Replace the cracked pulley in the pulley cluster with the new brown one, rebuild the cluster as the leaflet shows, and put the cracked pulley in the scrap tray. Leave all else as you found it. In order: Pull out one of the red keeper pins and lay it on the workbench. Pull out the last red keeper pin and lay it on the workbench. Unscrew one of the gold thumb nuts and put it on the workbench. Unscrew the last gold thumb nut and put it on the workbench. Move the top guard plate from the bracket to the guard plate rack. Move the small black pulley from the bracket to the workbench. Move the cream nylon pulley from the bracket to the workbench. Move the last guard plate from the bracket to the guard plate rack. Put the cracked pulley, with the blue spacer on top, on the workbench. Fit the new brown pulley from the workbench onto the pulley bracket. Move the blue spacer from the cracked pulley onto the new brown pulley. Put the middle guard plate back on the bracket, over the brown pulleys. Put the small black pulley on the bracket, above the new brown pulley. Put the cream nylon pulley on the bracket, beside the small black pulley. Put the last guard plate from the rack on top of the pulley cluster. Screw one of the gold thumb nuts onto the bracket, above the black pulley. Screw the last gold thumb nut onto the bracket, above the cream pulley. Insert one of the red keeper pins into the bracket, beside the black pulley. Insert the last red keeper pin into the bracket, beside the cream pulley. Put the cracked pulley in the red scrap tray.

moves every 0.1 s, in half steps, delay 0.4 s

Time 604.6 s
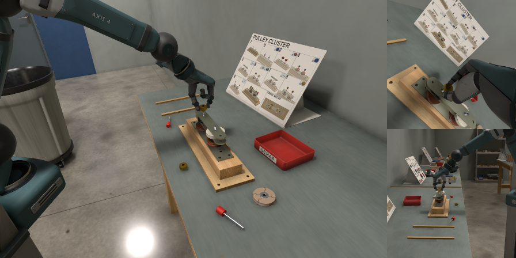C531 R501588437500600500591500542010t515529624i515564625m507545563e405496388

hold
R500504500
hold
R500504500
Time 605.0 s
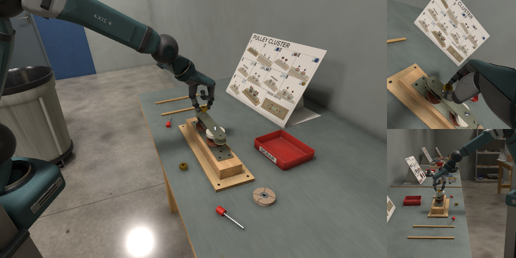C531 R501589437500600500591500542010t515529624i515564625m507545563e405497388

R500504500
R500506500
R500506500
R500504500
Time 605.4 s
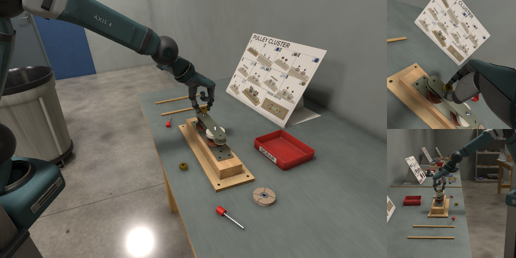C531 R501590437500600500591500542010t515529624i515564625m507545563e406497389

R500502500
R500506500
R500506500
R500500500
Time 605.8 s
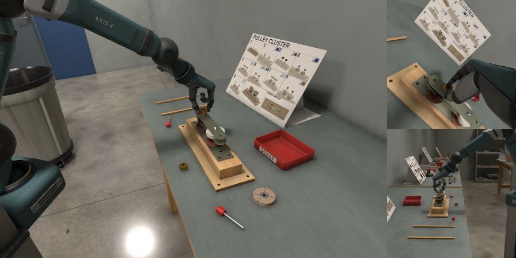C531 R501591437500600500591500542010t515529624i515564625m507545563e406497389

hold
R500500500
hold
hold
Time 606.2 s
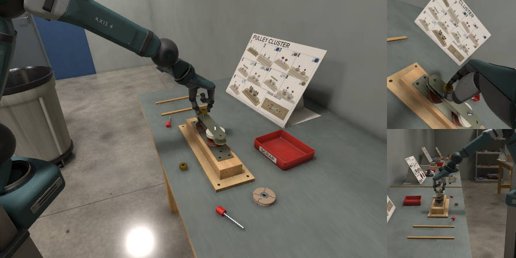C531 R501591437500600500591500542010t515529624i515564625m507545563e406497389

hold
Rt501509498i502491498m500500501
Rt500499500i500501500m500500502
Rt500495500i500505500m500500503
Rt496496500i504504500
Rt490499500i510500500m500500502
Rt485505500i513495500m500500502
Rt486507500i512493500
Rt494508500i506493500m500500502
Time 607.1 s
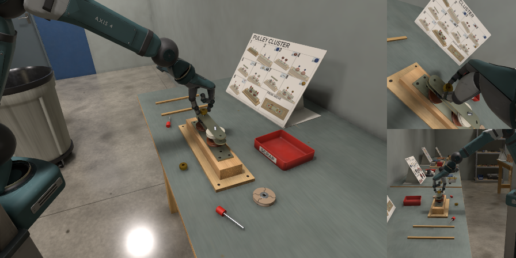C531 R501591437500600500591500542016t514526624i516568626m507545566e406497389

Rt502510499i499491498
Rt508512499i494489497
Rt510508500
Ri495493498m500500501
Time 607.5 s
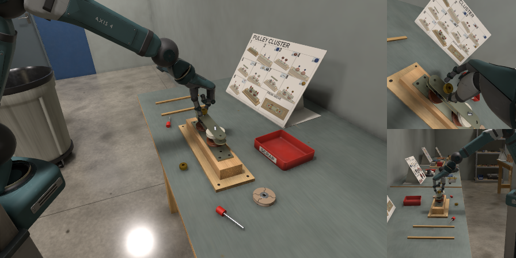C531 R501591437500600500591500542009t499530625i530563626m507545567e406497389

Rt510506499
Rt510506498i495493497
Rt511506498i494493497
Rt511507498i493493497
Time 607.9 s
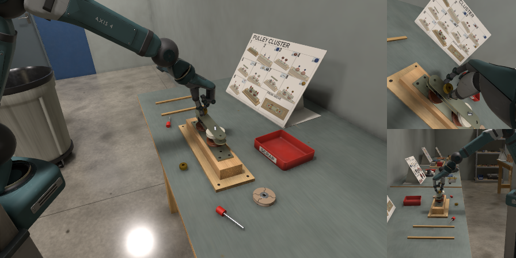C531 R501591437500600500591500542002t502535625i528559625m507544568e406497389

Rt512508498i494493497
Rt511509497i495491497
Rt510511497i496490497
Rt504500500i496500500
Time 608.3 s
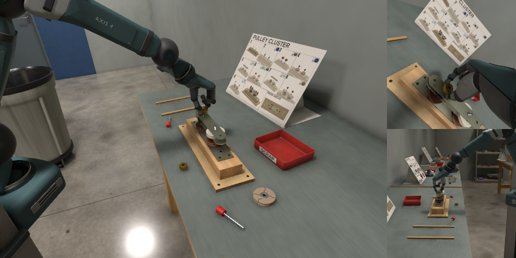C531 R501591437500600500591500542006t505532625i524561626m507544569e406497389

Rt502498500i498503500
Rt501496500i500504500
Rt499497499i502503499
Rt493499500i507501500
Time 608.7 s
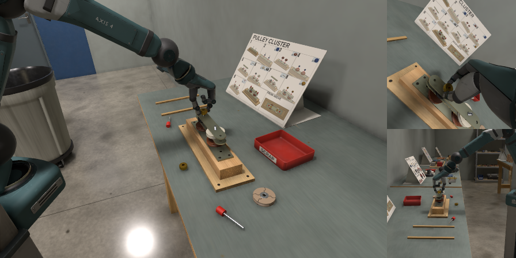C531 R501591437500600500591500542010t514529625i516564626m507544569e406497389

Rt487503500i512497500
Rt486507500i514494500
Rt491508500i509493500
Rt499509499i502492499
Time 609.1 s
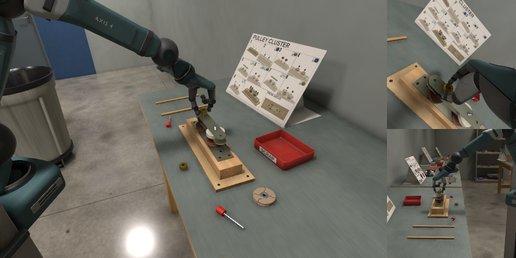C531 R501591437500600500591500542016t514525625i516568625m507545569e406497389

Rt506511499i495490498
Rt509511499i494489497
Rt509506500i495493498
Rt509506500
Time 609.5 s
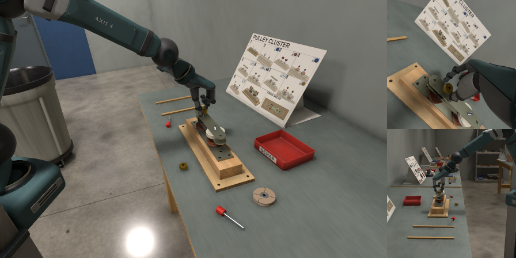C531 R501591437500600500591500542005t499533625i531561626m507545569e406497389

Rt510506499i495494498
Rt510506498i494494497
Rt511506498i493493497
Rt512507498i494493497
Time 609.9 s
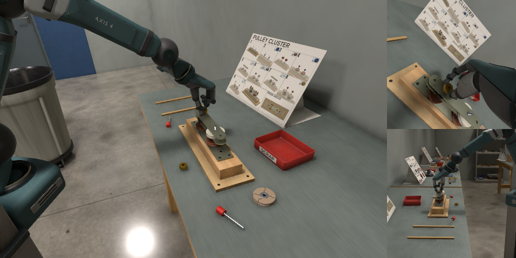C531 R501591437500600500591500542002t502535625i528559625m507545569e406497389

Rt512509497i495492497
Ri496491497
Rt509511497i497490497
Rt503499500i497501500
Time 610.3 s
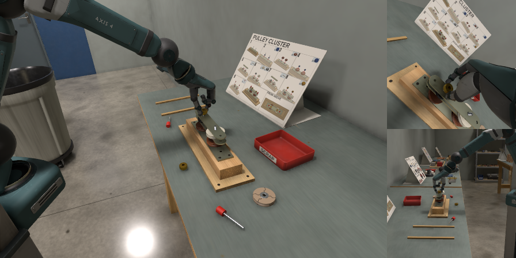C531 R501591437500600500591500542007t506531625i522562626m507545569e406497389

Rt502496500i499504500
Rt500496500i501504500
Rt495498499i505502499
Rt489501500i510499500
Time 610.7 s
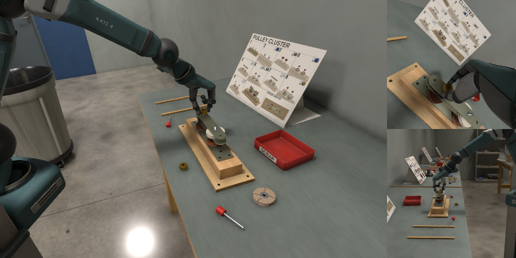C531 R501591437500600500591500542010t514529625i516564626m507545569e406497389

Rt485506500i513495500
Rt488507500i512493500
Rt496509499i505492499
Rt504510499i498491498
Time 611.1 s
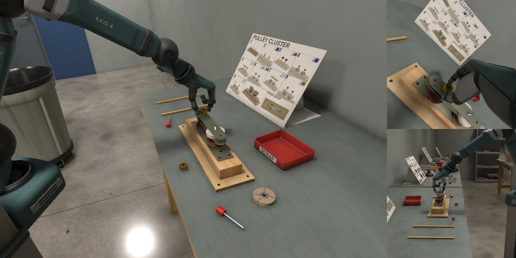C531 R501591437500600500591500542016t512525625i518568625m507545569e406497389

Rt508511499i493489498
Rt509507500i494492498
Rt509506500i495493498
Rt510506499i496493497
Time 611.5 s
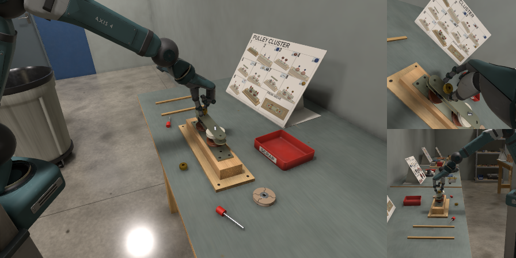C531 R501591437500600500591500542004t499533624i531560625m507545569e406497389

Ri495494497
Rt511507498i495494497
Rt511507498i494493497
Rt512508497i494492497
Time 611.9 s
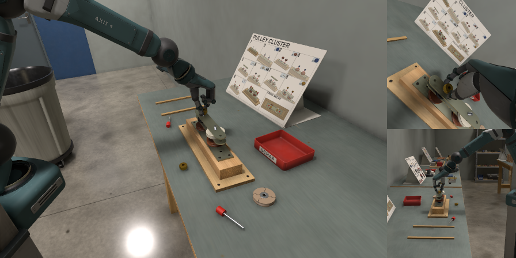C531 R501591437500600500591500542003t502534625i527559626m507545569e406497389

Rt511509497i494491497
Rt510510497
Rt504500500i497500500
Rt502497500i499503500
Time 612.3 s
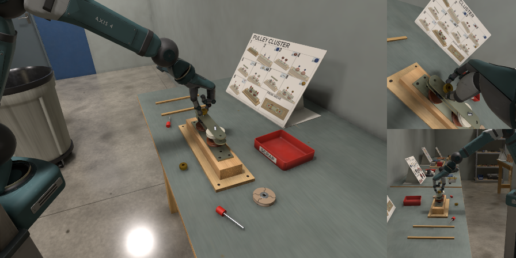C531 R501591437500600500591500542008t507531625i522563626m507545569e406497389

Rt501496500i500505500
Rt498497500i503503500
Rt491500500i508500500
Rt486504500i513496500
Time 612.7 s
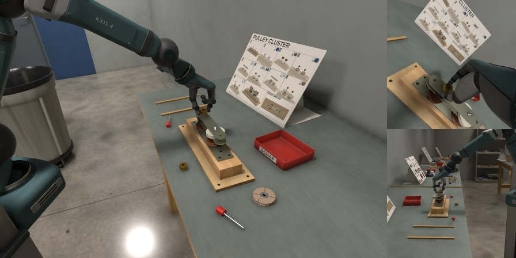C531 R501591437500600500591500542013t514527625i515566626m507545569e406497389

Rt486507500i513493500
Rt492508499i507493499
Rt500510499i500491498
Rt507511499i495489498
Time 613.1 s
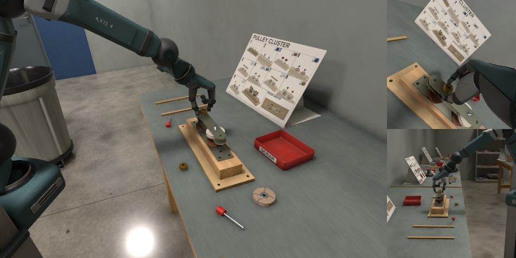C531 R501591437500600500591500542016t509525625i521568626m507545569e406497389

Rt509511499i494490498
Rt509506500i495493498
Rt509506499
Rt510506499i495494497
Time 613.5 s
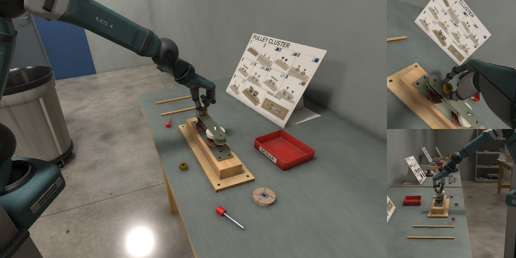C531 R501591437500600500591500542002t500535624i529559625m507545569e406497389

Rt511506498i495494497
Rt512507498i494494497
Rt512508498i494493497
Rt511509497i494492497
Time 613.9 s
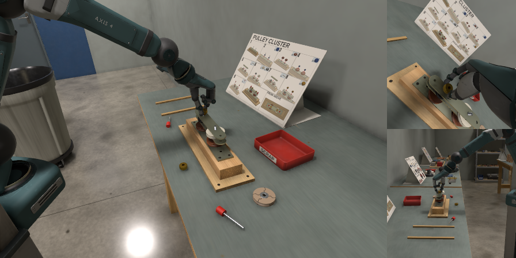C531 R501591437500600500591500542003t502534625i527559626m507545569e406497389

Rt510510497i495491497
Rt509511497
Rt504498500i498502500
Rt501496500i499505500
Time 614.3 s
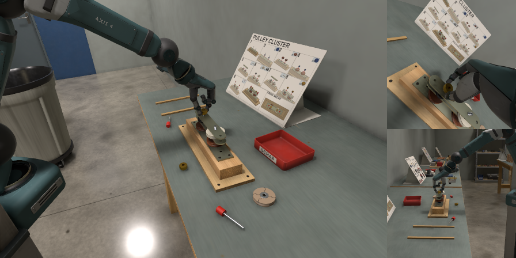C531 R501591437500600500591500542009t508530625i520563626m507545569e406497389

Rt499496500i501504500
Rt494498500i506502500
Rt488502500i511498500
Rt486506500i514494500
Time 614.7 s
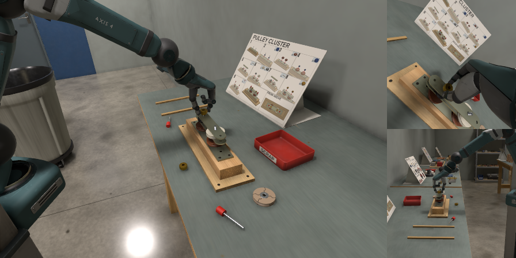C531 R501591437500600500591500542012t515528625i515566626m507545569e406497389

Rt489508500i510492500
Rt497509499i503492499
Rt505511499i497490498
Rt509511498i494489497
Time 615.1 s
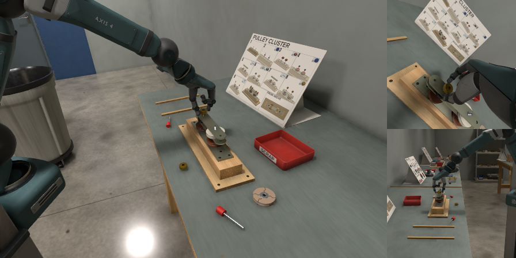C531 R501591437500600500591500542015t506526625i523567626m507545569e406497389

Rt509506500i495492498
Rt509506500i495493498
Rt510506499
Rt511506498i495494497
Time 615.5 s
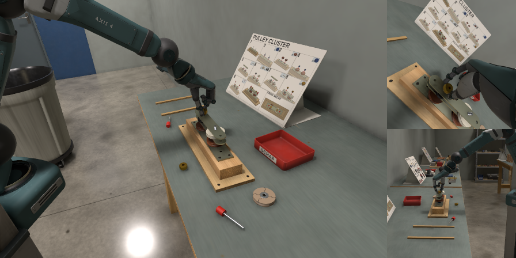C531 R501591437500600500591500542001t501535624i529558625m507545569e406497389

Rt511506498i494494497
Rt512507498i494493497
Rt512508498i494492497
Ri495491497
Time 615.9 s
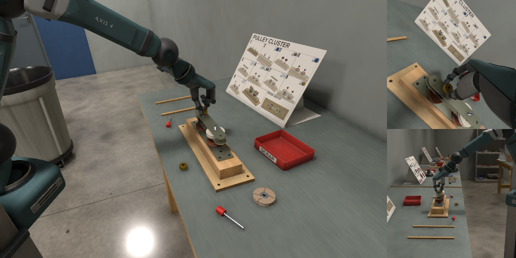C531 R501591437500600500591500542003t503534625i526560626m507545569e406497389

Rt509511497
Rt504500500i497501500
Rt502496500i498504500
Ri499504500
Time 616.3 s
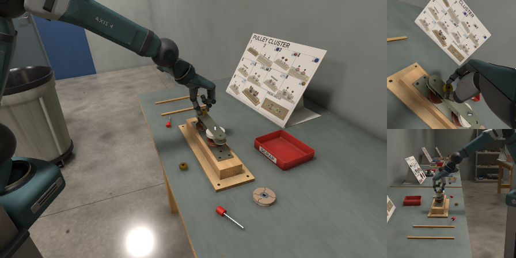C531 R501591437500600500591500542009t510530625i519563626m507545569e406497389

Rt497497499i503503499
Rt491501500i510500500
Rt486505500i514495500
Rt487507500i513493500
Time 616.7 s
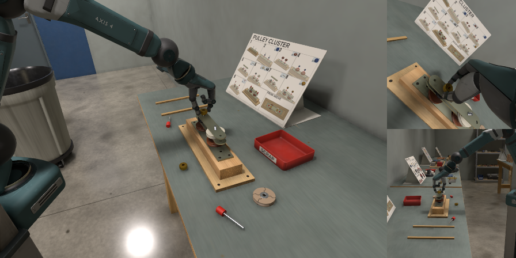C531 R501591437500600500591500542014t514527625i515567626m507545569e406497389

Rt494508499i506492499
Rt502510499i498491498
Rt508511499i494489498
Rt510507500
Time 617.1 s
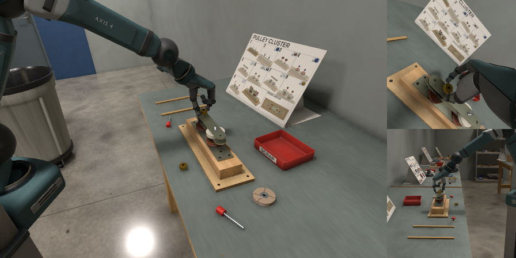C531 R501591437500600500591500542011t501529625i529564626m507545569e406497389

hold
Rt509506499i495494497
Rt509506499i494494497
Rt511506498i494494497
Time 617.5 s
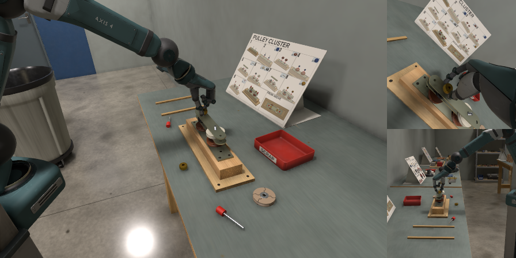C531 R501591437500600500591500542001t501535624i528558625m507545569e406497389

Rt511507498i494493497
Rt512508497i494493497
Rt511509497i494492497
Rt510510497
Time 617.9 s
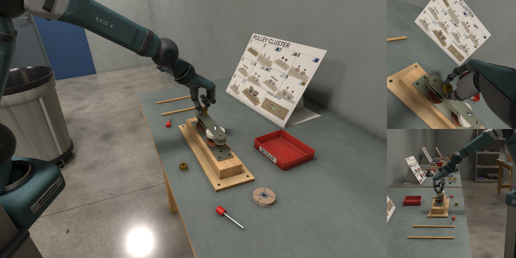C531 R501591437500600500591500542005t504533625i525560625m507545569e406497389

Rt505500500i497500500
Rt503498500i499502500
Rt501496500i499504500
Rt499497500i502503500
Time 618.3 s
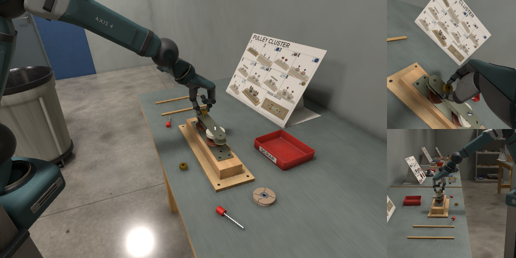C531 R501591437500600500591500542010t511529625i517564626m507545569e406497389

Rt493499500i507501500
Rt487503500i512497500
Rt485507500i513494500
Rt491508500i509493500
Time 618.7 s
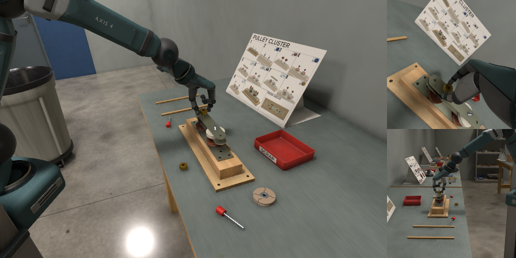C531 R501591437500600500591500542015t515526625i515567626m507545569e406497389

Rt499509499i502492499
Rt507511499i496489498
Rt509511499i494489497
Rt509506500i495493498
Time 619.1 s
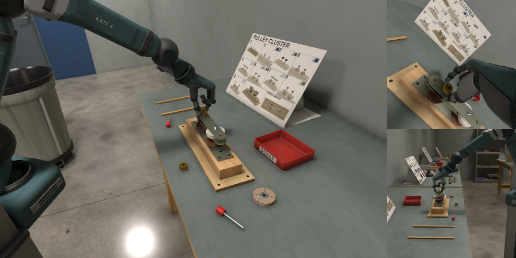C531 R501591437500600500591500542011t500529625i529564626m507545569e406497389

Rt509506499
Rt510506499i495494497
Rt510506498i494494497
Rt511507498i494494497
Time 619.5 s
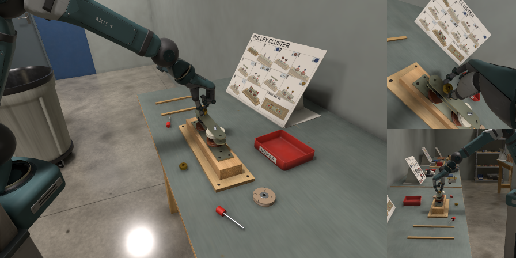C531 R501591437500600500591500542001t502535625i528558625m507545569e406497389

Rt511508498i494493497
Rt511509497i494492497
Rt510510497i495491497
Rt509510497
